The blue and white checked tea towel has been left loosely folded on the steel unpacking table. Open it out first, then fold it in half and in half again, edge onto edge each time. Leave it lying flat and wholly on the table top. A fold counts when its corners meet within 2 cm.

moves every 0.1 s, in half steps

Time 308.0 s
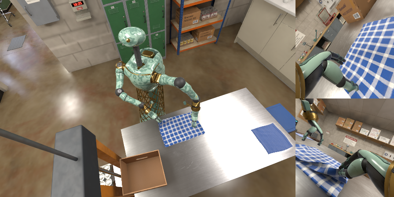C556 R495762371561574470532443424000t513531605i518541605m503540605e414725425 L557763366500600500506500600072t513503604i517419605m503418605e529676398

R515444480487494490500
R513454484488496492500
R509464489492496494500
R506474495493498495500
R503484497
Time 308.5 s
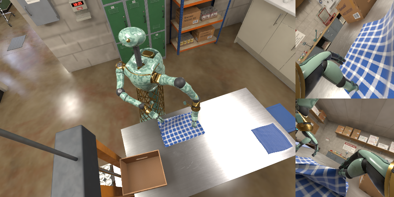C556 R499751366566567466531434431000t512531605i518541605m503540605e416725425 L557763366500600500506500600072t513503604i517419605m503418605e529676398

R501492502499500498500
hold
R498498504499500498500
hold
hold
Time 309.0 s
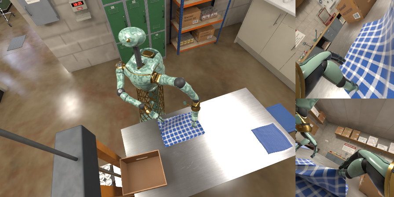C556 R499750365567566466531433432000t512531605i518541605m503540605e417725425 L557763366500600500506500600072t513503604i517419605m503418605e529676398

hold
hold
R498498507
hold
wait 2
R498482517
